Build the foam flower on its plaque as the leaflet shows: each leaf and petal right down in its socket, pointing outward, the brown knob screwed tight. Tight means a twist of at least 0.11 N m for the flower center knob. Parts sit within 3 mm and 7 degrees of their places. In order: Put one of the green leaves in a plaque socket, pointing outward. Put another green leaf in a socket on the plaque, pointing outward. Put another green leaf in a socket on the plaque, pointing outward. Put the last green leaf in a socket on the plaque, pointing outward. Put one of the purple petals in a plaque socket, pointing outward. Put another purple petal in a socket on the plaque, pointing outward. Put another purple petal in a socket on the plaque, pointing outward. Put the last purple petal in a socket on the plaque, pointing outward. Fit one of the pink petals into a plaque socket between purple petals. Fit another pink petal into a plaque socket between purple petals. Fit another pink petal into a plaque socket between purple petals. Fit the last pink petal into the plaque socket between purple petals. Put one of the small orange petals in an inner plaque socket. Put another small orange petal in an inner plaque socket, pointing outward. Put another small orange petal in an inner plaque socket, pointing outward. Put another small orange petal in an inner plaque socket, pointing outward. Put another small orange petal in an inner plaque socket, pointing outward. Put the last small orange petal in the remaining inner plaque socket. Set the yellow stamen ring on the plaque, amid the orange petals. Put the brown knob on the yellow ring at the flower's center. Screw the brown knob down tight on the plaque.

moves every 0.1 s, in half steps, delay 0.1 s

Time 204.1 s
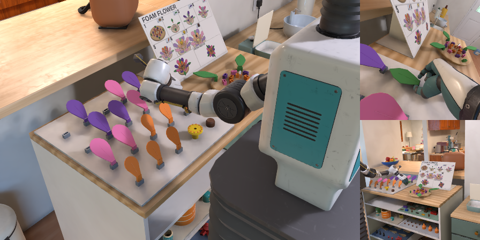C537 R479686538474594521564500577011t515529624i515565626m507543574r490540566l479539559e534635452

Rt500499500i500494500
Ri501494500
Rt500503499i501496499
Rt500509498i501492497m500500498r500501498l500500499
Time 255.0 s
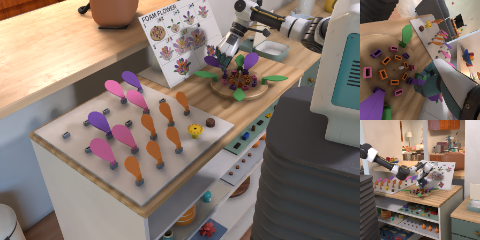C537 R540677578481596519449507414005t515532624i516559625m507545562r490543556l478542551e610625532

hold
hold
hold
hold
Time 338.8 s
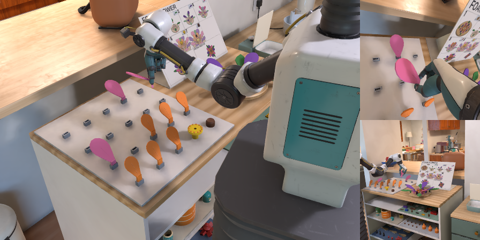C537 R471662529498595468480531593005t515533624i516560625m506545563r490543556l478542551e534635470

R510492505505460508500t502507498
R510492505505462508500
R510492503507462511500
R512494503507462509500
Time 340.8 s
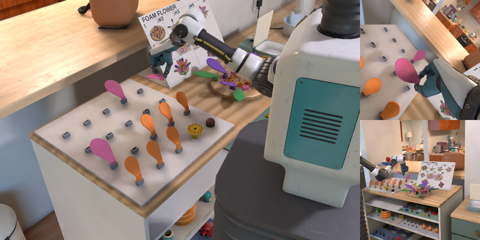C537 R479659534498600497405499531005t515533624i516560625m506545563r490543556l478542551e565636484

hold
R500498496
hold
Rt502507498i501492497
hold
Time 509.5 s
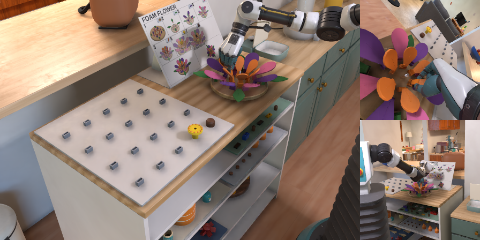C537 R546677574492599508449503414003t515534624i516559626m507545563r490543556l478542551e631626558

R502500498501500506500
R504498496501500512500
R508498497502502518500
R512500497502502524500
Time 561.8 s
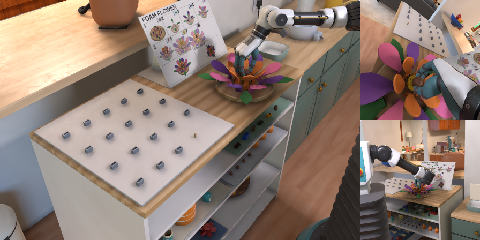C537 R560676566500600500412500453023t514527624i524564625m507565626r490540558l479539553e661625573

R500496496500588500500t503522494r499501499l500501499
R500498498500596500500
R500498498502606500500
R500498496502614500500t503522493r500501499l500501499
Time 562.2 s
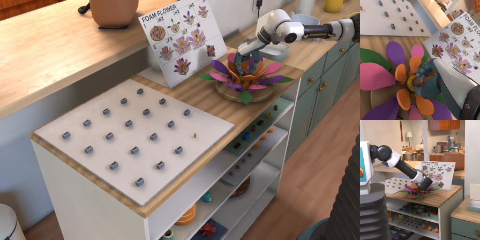C537 R560676567500600499402500519023t515527624i524564625m507565626r490541557l478541551e664635565

R500498496502618498500
R500498496500618498500
R500498496500616498500
R500498496500616498500
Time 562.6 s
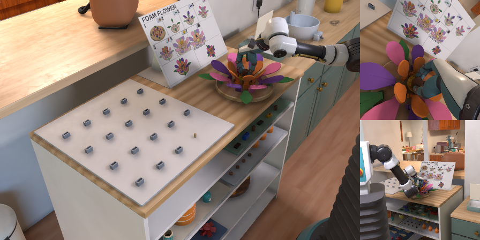C537 R560676567499600499445500583023t515527625i524564625m507565626r490542556l478542551e652650541

R500498496500618498500
R500498496500592498500t501511498i499495499m499493498
R500496496500548496500t500499500i500501500m500499500
R500498496500516498500t500498500i500502500m500502500
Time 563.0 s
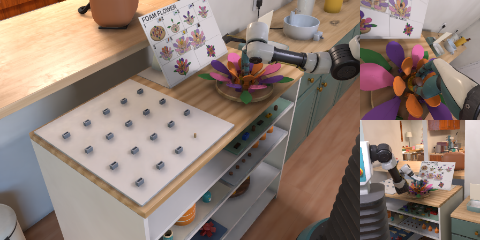C537 R560676567499600500516500599023t515527625i524564625m506565626r490542556l478542550e634647528

R502498496t501496500i500504500m501504500
Rt501491499i500510499m500510499r500499502l500499501
Rt500493500i500509500m500510499r500497503l501498505
Rt500497500i500506500m500506499r500499506l500499504
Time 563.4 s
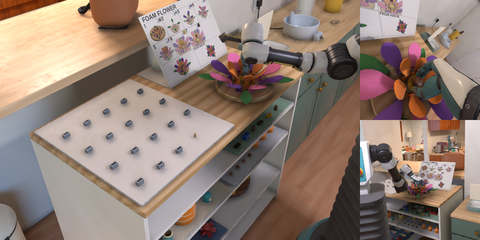C537 R560676567500600500523500597033t516522625i524569625m507570626r490542556l478541551e632646527

Rm500501500l501498504
R502496498500476500500t500501500r500500503l501499504
R502496498500434500500m500499500r500500502l501499504
R504496500500400500500r500500502
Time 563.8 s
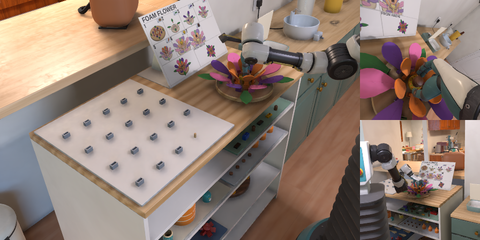C537 R560676566500600500518500598042t515518625i524575625m507576625r490540562l479539556e633647527

R504496500500386500500r500500502
R502496500500382500500i500499500r500500502l500500501
R500496498500382500500r500500502
R500496496500384502500
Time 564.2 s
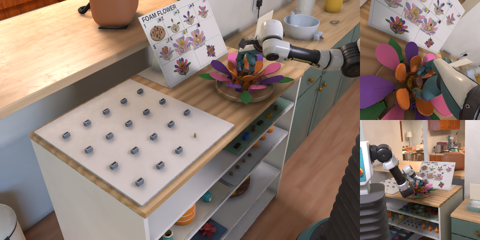C537 R560676567501600500457500590042t515519624i524575625m507575625r490540564l479539559e650650540

R500496496498384502500
R502496496498388502500
R502494496498400502500
R500494496498408502500
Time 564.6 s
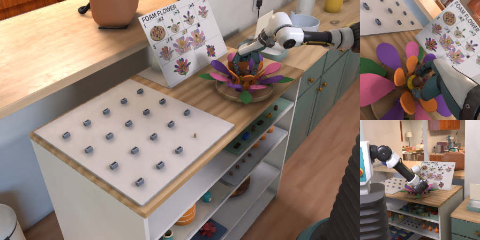C537 R560676567501600501405500532042t515519624i524574625m507575625r490540566l479539559e664637563

R498496498498412500500
R500496500498416500500
R500494500498418500500
R500494500498414500500
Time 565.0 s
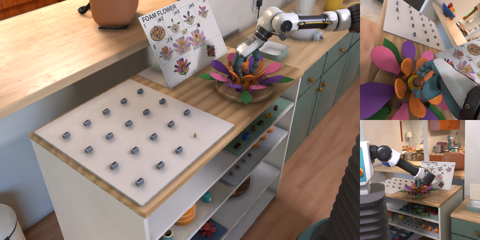C537 R560676566500600501407501462042t515519624i524574625m507575625r490540566l479539560e662625573

R498496498498412500500
R498496498498406500500
R498496498500400500500
R500494496500412500500
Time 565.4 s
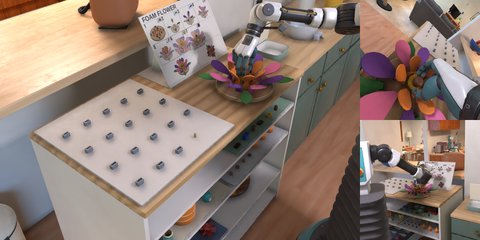C537 R560676566500600501439501421042t515519624i524574625m507575625r490540566l479539559e648626568

R500494494500448500500
R504496496500480498500
hold
Rt500505500i500495500m500495500
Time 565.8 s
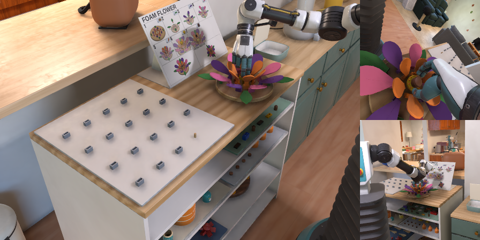C537 R560676566500600500483500401042t515519624i524574625m507575625r490540566l479539559e634626560

hold
Rt500505500i500495500m500495500
Rt500505500i500495500m500495500
Ri500495500m500495500
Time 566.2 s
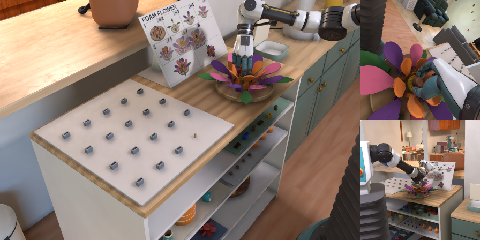C537 R560676566500600500484500401032t515523625i524569625m507571625r490540566l479539559e633626560

Rt499500500i500495500m500495500
Ri500494500m500495500
Rt500502500i499499500m499500500
R502496498t501511498i499497499m499497499r500500499l500501499
Rt501520495i498493497m499494497r500500497l501500498
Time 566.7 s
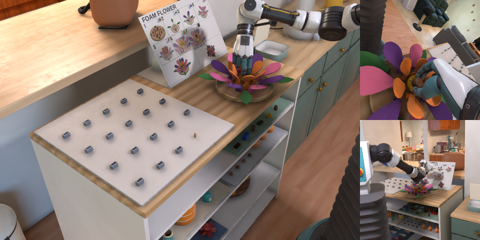C537 R560676566500600500483500401027t515523625i524564626m507565626r490540566l479539559e633626560

Rt502524493i498489497m500491496l501500497
Ri498489496m500491496r500500497l501500497
R500496498500520500500i499488496m500490496r500500497
R500496500502560500500t501522493r500500497l501500498
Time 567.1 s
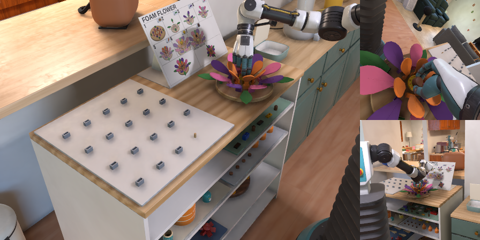C537 R560676566500600500483500401023t516527624i524564626m506565625r490540563l479539557e633626560

R502496500502590500500i498489497r500500497l500500498
R504496500500598502500
R502496498500594502500r500501497l500500498
R500496498500590502500
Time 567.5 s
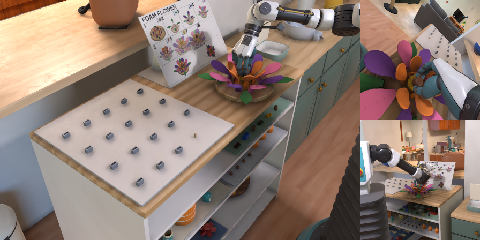C537 R560676566501600501444501417023t515527624i524564625m506565625r490540560l479539554e650626569

R500496498500586502500
R500496498500582502500r499501498l500501499
R500496498500584500500
R500496498500588500500
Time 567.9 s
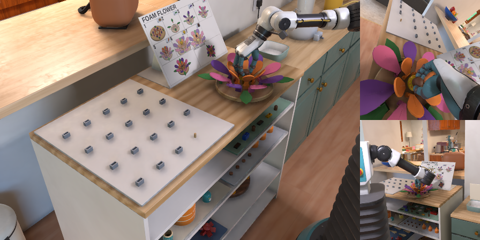C537 R560676566500600500404500470023t515527624i524564626m506565625r490541557l479539552e663626573

R500496498500594500500r500502499l500501499
R500496498502602500500
R500496498502612500500
R500496498502618498500
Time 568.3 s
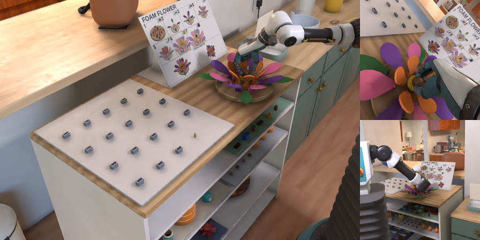C537 R560676566500600499406500533023t515527624i524564626m506565625r490543556l478541551e663639561

R500496498500616498500
R502496498500616498500
R502496498500616498500
R502496498500618496500
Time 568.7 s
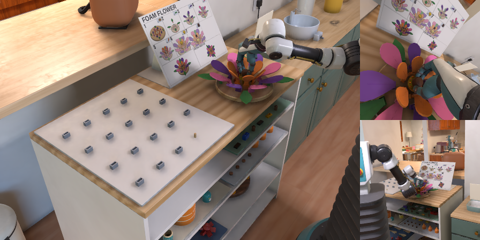C537 R560676567499600499449500586023t515527624i524564626m506565625r490543556l478541551e649650537

R502496496502602496500t501513497i499493498m500493498
R504496496502558498500t500502500i500499500m500499500
R504496496t500498500i500502500m500502500
Rt500496500i500504500m500503500
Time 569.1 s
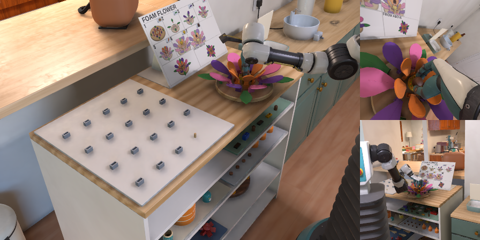C537 R560676567500600500522500598024t515527624i524565626m506566625r490543556l478541551e632646527

Rt500493500i500509500m500507500r500499501l500500501
Rt500492500i499510500m500508500r500499502l501498503
Rt500496500i500507500m500505500r500498506l501498505
Ri500502500r500499504l500499503
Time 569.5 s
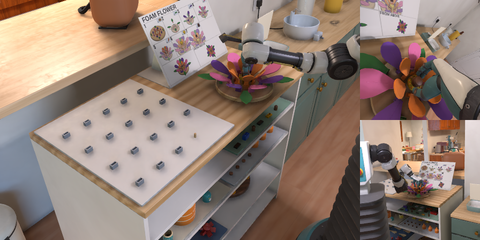C537 R560676566500600500523500597038t515520625i524573626m506573626r490542557l478540552e632646527

Rl500500502
Rr500498503l500500502
R502496498500484500500
R502496498500444500500r500499503
